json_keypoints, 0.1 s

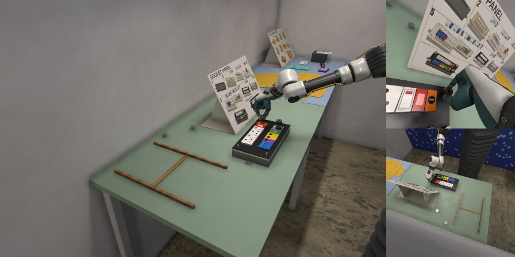R 316 -690 68, 0 0 -100, 53 -85 0, 9, tips 18 30 124, 15 63 125, 7 45 62, -10 43 56, -22 42 51. Base. Camera 667 354 599, -2 -87 -48, -100 5 -4
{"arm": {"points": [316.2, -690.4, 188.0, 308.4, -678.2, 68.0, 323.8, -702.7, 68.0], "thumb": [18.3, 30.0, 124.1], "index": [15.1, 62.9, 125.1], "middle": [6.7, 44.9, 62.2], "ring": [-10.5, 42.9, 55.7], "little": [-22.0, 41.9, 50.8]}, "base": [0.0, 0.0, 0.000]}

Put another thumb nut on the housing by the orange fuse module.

{"arm": {"points": [316.3, -690.5, 188.9, 307.8, -677.0, 68.9, 324.8, -704.3, 68.9], "thumb": [18.3, 25.0, 124.1], "index": [15.1, 67.9, 125.1], "middle": [6.7, 44.9, 64.1], "ring": [-10.5, 41.9, 57.7], "little": [-22.0, 40.9, 52.8]}}
